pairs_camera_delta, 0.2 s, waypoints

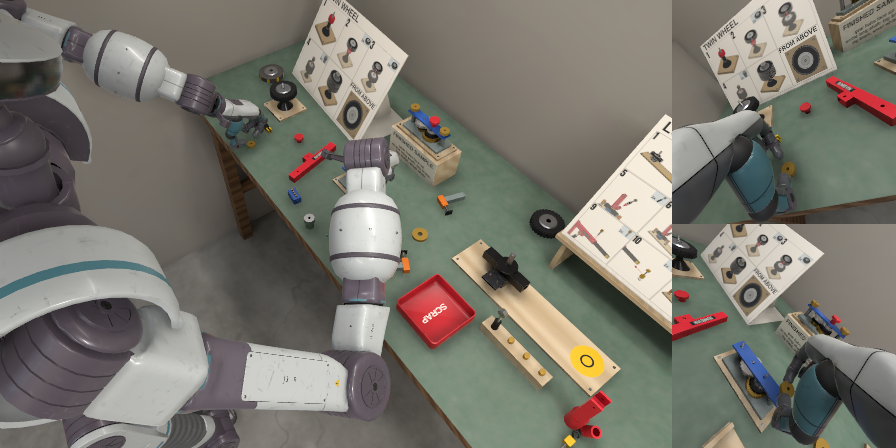R 106 -87 1231, 1 61 79, 51 -68 52, 7, tips 26 39 132, 27 77 135, 9 56 78. L -257 -246 1417, 0 61 79, -65 60 -46, 14, tips 24 -34 134, 26 -82 135, 9 -55 93. Base. Camera 1855, 0 -60 -80

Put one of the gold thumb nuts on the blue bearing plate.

R: position x=-2 y=+1 z=-1 rotation rx=+0.1 ry=+0.1 rz=+0.0 grip=-7 thumb thumb_x=+2 thumb_y=+15 thumb_z=-6 index index_x=+2 index_y=-15 index_z=-7 middle middle_x=+0 middle_y=+0 middle_z=+0 | L: position x=+0 y=+0 z=+0 grip=-1 thumb thumb_x=+0 thumb_y=+0 thumb_z=+0 middle middle_x=+0 middle_y=+0 middle_z=-1 | base forward=+0 left=+0 turn_left=+0.0
